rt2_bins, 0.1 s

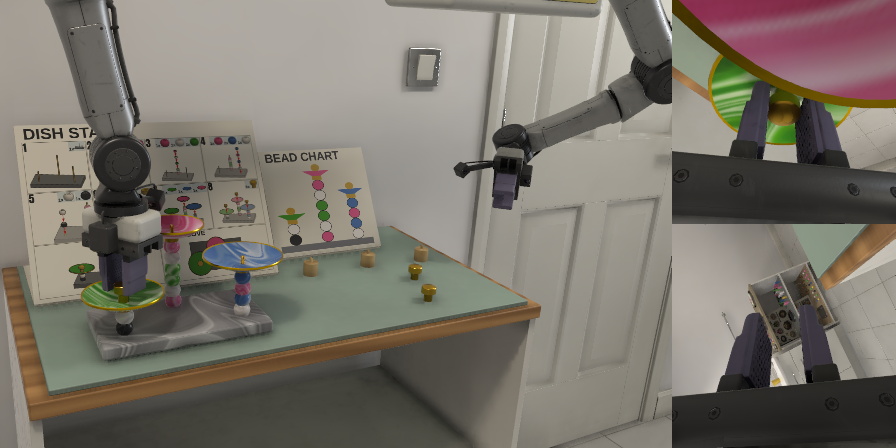R 128 -188 970, -64 63 -44, 31 -31 -90, 26. L 30 570 929, 0 0 -100, -77 -63 0, 24. Base. Camera -898 745 1304, 84 -46 -29, -46 -88 5

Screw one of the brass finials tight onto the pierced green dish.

0 128 128 128 128 128 128 186 128 128 128 128 128 89 255 128 128 128
